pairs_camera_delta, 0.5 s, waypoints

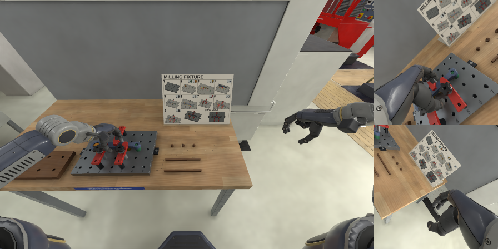R 396 39 501, 0 70 72, -44 -65 63, 41, tips 15 19 124, 24 74 125, 7 75 126, -10 40 66, -21 39 60. L -317 84 595, 0 70 71, -16 70 -70, 51, tips 15 -14 124, 24 -80 126, 6 -80 125, -10 -40 66, -21 -39 60. Base. Head 0 46. Camera 1479, 0 -70 -72

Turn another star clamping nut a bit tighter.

R: position x=+0 y=+0 z=+0 grip=+1 thumb thumb_x=+0 thumb_y=+0 thumb_z=+0 index index_x=+0 index_y=+0 index_z=+0 middle middle_x=+0 middle_y=+0 middle_z=+0 ring ring_x=+0 ring_y=+0 ring_z=+0 little little_x=+0 little_y=+0 little_z=+0 | L: position x=+12 y=+15 z=+16 rotation rx=+0.2 ry=-9.5 rz=-10.3 grip=+1 thumb thumb_x=+1 thumb_y=+0 thumb_z=+0 index index_x=+0 index_y=-1 index_z=+0 middle middle_x=+0 middle_y=+0 middle_z=+0 ring ring_x=+0 ring_y=+0 ring_z=-1 little little_x=+0 little_y=+0 little_z=+0 | base forward=+0 left=+0 turn_left=+0.0
